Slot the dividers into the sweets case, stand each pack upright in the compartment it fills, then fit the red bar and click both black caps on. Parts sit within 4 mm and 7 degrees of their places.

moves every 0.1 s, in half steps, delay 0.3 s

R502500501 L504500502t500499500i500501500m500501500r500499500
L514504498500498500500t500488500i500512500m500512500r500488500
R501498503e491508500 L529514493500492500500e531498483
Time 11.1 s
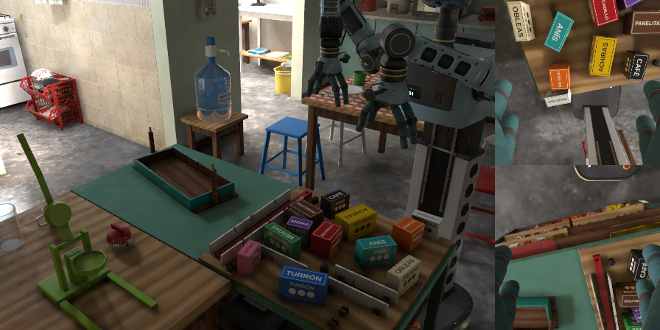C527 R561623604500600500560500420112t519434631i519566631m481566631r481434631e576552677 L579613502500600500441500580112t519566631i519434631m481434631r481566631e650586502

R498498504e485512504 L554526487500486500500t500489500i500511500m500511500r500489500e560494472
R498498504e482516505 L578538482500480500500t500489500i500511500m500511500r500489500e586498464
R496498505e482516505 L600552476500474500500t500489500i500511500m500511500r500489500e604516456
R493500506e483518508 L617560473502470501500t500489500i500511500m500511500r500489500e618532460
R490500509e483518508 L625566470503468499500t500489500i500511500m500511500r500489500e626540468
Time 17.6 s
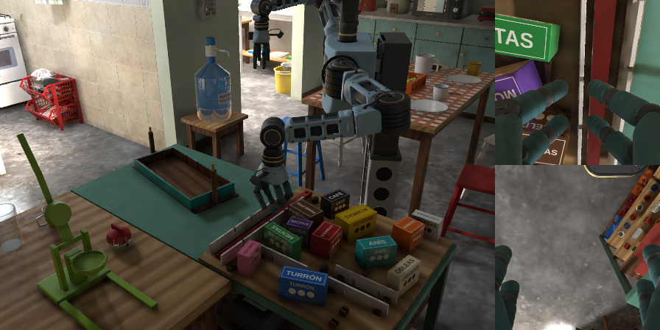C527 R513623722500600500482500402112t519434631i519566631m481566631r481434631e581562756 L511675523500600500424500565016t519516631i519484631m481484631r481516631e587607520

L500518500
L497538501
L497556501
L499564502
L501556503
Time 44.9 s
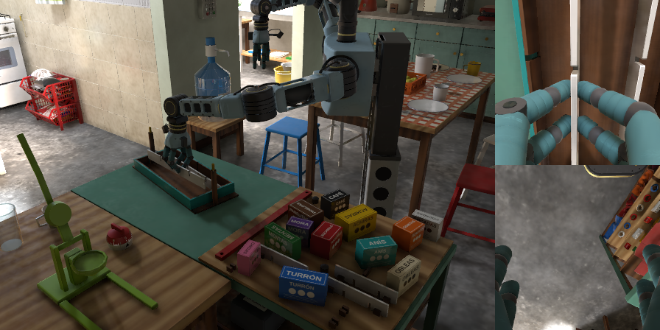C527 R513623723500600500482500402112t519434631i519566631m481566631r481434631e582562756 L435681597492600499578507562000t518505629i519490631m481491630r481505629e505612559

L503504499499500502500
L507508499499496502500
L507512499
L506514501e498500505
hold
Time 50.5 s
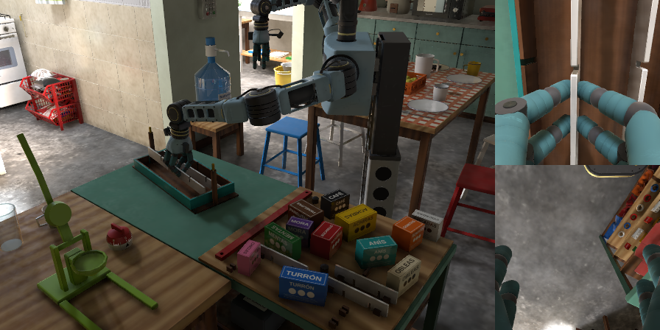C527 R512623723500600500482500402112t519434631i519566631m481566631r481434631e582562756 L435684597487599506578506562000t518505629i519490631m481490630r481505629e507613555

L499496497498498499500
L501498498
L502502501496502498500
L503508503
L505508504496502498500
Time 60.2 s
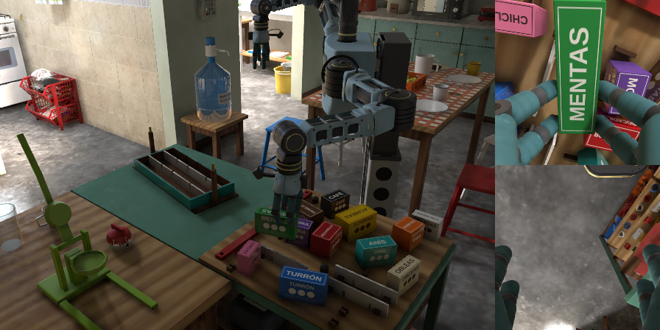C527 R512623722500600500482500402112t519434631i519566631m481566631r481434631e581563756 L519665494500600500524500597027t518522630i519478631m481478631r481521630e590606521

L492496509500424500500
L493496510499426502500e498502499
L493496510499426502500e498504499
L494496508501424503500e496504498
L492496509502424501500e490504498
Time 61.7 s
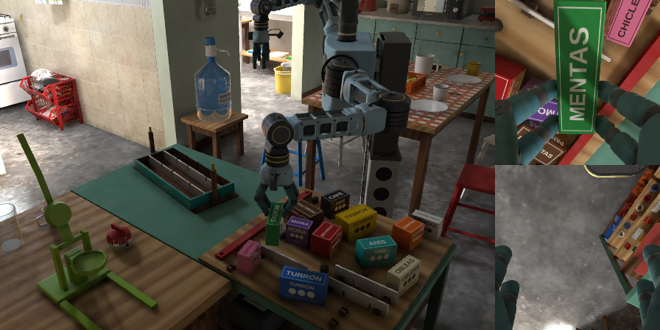C527 R512623722500600500482500402112t519434631i519566631m481566631r481434631e581562756 L512663499500600500400500501027t518522630i519478631m481478631r481521630e586607520

L493496510500426500500
L493496510500426500500
L492496509500424500500
L492498509500424500500
L492498508500424500500e492502499
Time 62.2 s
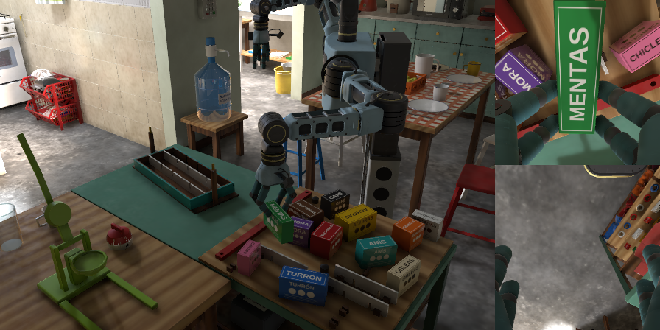C527 R512623722500600500482500402112t519434631i519566631m481566631r481434631e581562756 L510663501500600500416500446027t518522630i519478631m481478631r481521630e584607520

L494496508500424500500e492506499
L493496510500424500500
L493496510500424500500
L492498509500426500500
L492496509500426500500
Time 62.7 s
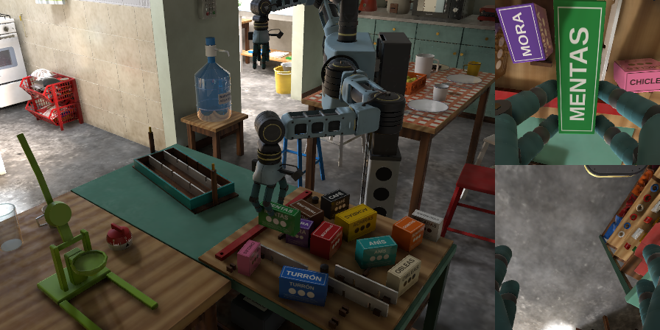C527 R512623722500600500482500402112t519434631i519566631m481566631r481434631e581562756 L507663503500600500455500411027t518522630i519478631m481478631r481521630e582607519

L492496509500424500500e492502499
L494496508500424500500e492504499
L494498508500424500500e494508499
L494498508500426500500
L494504508500432500500
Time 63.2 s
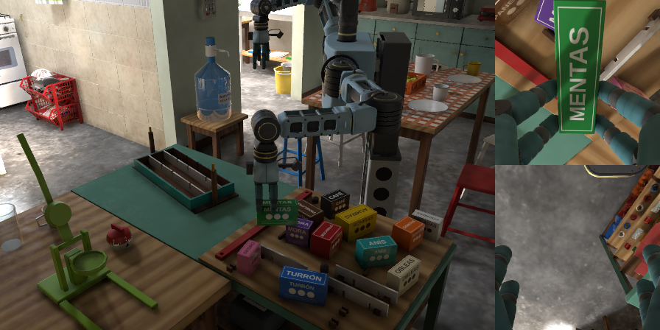C527 R512623722500600500482500402112t519434631i519566631m481566631r481434631e581562756 L505663504500600500512500401027t518522630i519478631m481478631r481521630e580607519

L494512508500440500500
L495532507500450500500
L496550505500458500500
L498566504500468500500
L500572504499474502500e489508500
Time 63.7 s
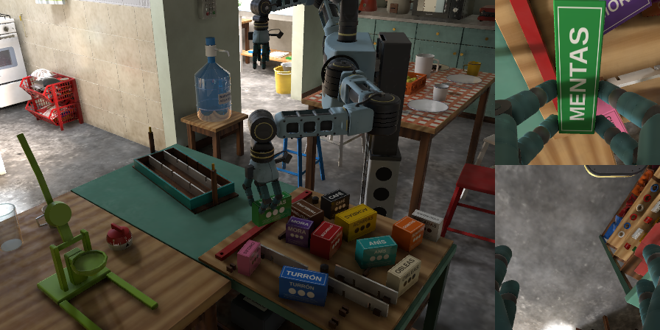C527 R512623722500600500482500402112t519434631i519566631m481566631r481434631e581562756 L503664506500600500560500420027t518522630i519478631m481478631r481521630e579607518

L501564503
L501548503
L502532501
L504520502
L504510502
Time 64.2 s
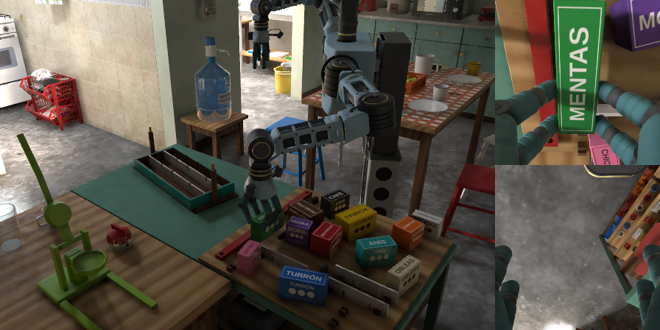C527 R512623722500600500482500402112t519434631i519566631m481566631r481434631e581562756 L502679506500600500576500435027t518522630i519478631m481478631r481521630e576607518

hold
hold
hold
L502500501500498500500t500492498i500513496m500513496r500487496
L502498501t500500501i500499500m500499500r500501500
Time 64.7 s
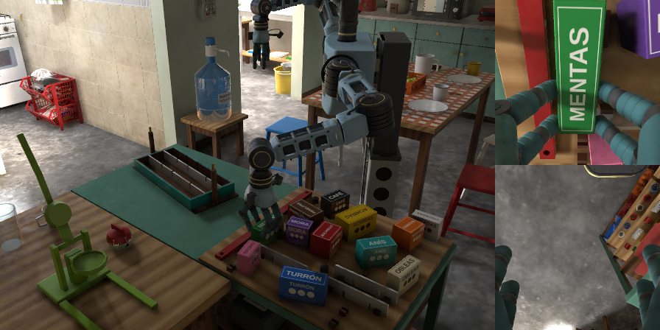C527 R513623722500600500482500402112t519434631i519566631m481566631r481434631e581562756 L502682506500600500576500435027t518522630i519478631m481478631r481521630e576607518

Lt500502500i500498500m500498500r500502500
L502496501t500504500i500496500m500496500r500504500
L502478501i500497500r500503500
L502458501500502500500
L504442500500508500500t500501500i500497500r500502500
L504440500500512500500t500502500m500499500r500502500
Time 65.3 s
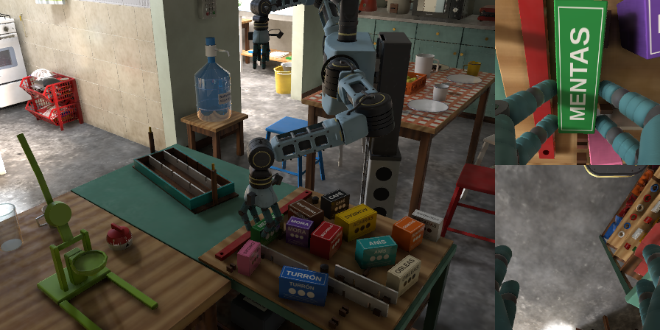C527 R512623722500600500482500402112t519434631i519566631m481566631r481434631e581562756 L502681506500600500576500435035t518526631i519474631m481474631r481525631e576607518

L504456500500510500500m500499500r500502500
hold
Lm500499500
hold
hold
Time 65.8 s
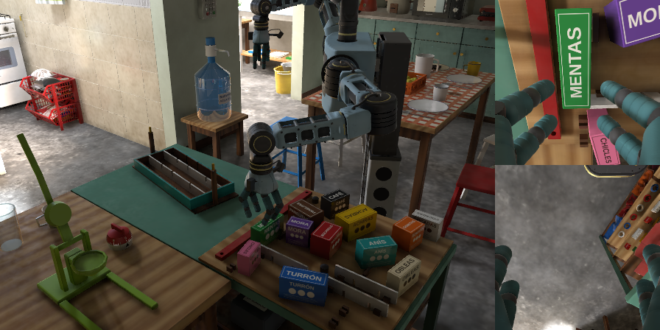C527 R513623722500600500482500402112t519434631i519566631m481566631r481434631e581562756 L503671506500600500572500431040t518528631i519472631m481472631r481528631e578606518

L503498499500510500500t500495500i500506500m500505500r500495500
L503498497500522500500t500489500i500512500m500511500r500489500e502506501
L504500495500538500500t500498500i500502500m500502500r500498500
L508500492500548500500t500494498i500511497m500511497r500489497
L508500491500560500500t500496500i500504500m500504500r500496500
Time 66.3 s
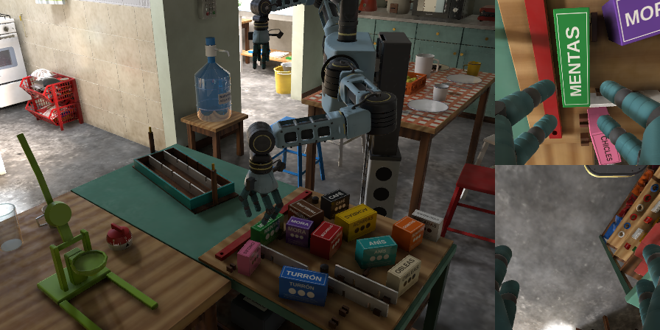C527 R513623722500600500482500402112t519434631i519566631m481566631r481434631e581562756 L503671506500600500566500425027t518522631i519478631m481478631r481522631e578607518

L509500489499570502500t500496501
L509500489499574502500t500498501i500501501m500501501r500499501e502504501
L509500489500576500500t500497499i500506499m500505499r500495499e506506501
L507500488498576499500t500491497i500515495m500515495r500485495
L508500486498576499500t500498499i500503499m500503499r500497499
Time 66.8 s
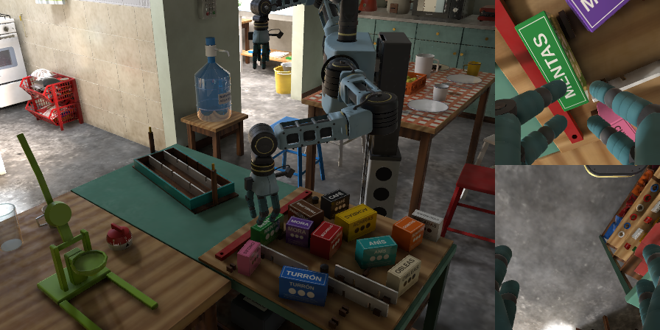C527 R513623722500600500482500402112t519434631i519566631m481566631r481434631e581562756 L504672503500600500529500404019t518518631i519483631m481483631r481517631e579607519

L509500489500574500500t500502502i500496502m500496502r500504502
L509500489500574500500t500504502i500492503
L509500489499576502500i500494502e504502502
L510498487499576502500e508502501
L510500487499576502500e502504501
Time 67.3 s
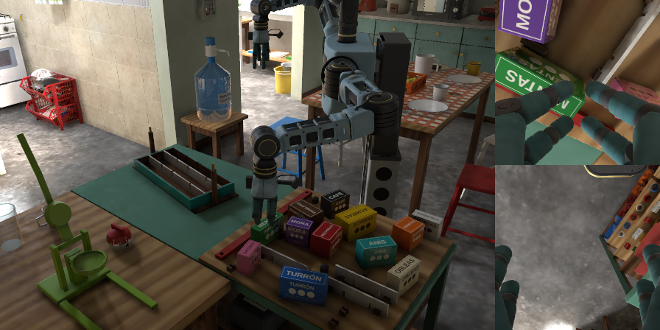C527 R512623722500600500482500402112t519434631i519566631m481566631r481434631e581563756 L505672501500600501472501404014t518516631i519486631m481486630r481514630e579607519

L510500487498574499500e502504501
L509500489498574499500
L509500489500576500500
L510500487500576500500
L510500487499576502500
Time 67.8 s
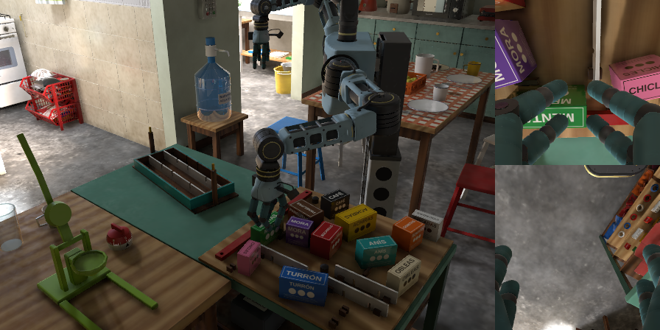C527 R512623722500600500482500402112t519434631i519566631m481566631r481434631e581562756 L507672498500600500424500436016t518516631i519484631m481483631r481516631e580607519

L509500489499574502500e506500501
L509500489499574502500e502504501
L510498487498576499500e500508500
L508498486498576499500
L509500489500576500500
